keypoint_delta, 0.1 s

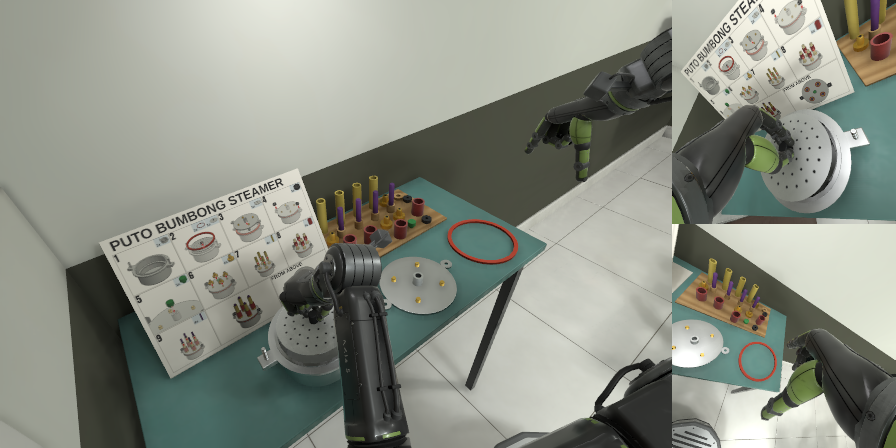R 389 321 568, 0 100 0, -34 0 94, 72, tips 15 -12 123, 16 105 124, 6 44 75, -10 40 67, -21 39 59. L -69 525 397, 0 100 -1, 77 0 -64, 6, tips 15 -37 124, 24 -52 125, 6 -62 125, -10 -43 55, -22 -42 51. Base. Camera 1470, -4 62 78, 100 6 0

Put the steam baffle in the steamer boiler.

R501500500498500505501500496t500500500i500500500m500500500r500500500l500500500 L500503500495500505504500498t500486495i499503498m500512494r500500500l501501501
